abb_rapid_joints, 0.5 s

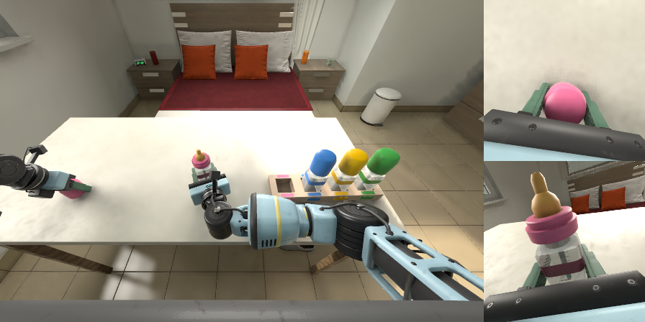R joints 81 5 -92 90 -28 -65 -90, 559 130 54, 91 37 -17, 37 -93 0, 51. L joints 41 65 -9 91 64 -74 5, 508 553 15, 34 0 -94, 0 -100 0, 55. Torso joints 384. Base. Head 0 49. Camera 201 0 504, 66 0 -75, 0 -100 0
T_ROB_R: MoveAbsJ [81.4,4.8,-92.2,90.3,-28.2,-65.5,-89.8], vmax, fine, tool0;
T_ROB_R: g_MoveTo 51.2;
T_ROB_L: MoveAbsJ [40.9,65.0,-9.2,91.0,63.8,-74.4,5.2], vmax, fine, tool0;
T_ROB_L: g_MoveTo 54.8;
Set_torso [384.1];
Set_base [0.0,0.0,0.0];
Set_head [0.1,48.6];

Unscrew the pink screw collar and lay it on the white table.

T_ROB_R: g_MoveTo 39.9;
T_ROB_L: g_MoveTo 73.8;
Set_base [-0.1,-0.1,0.0];
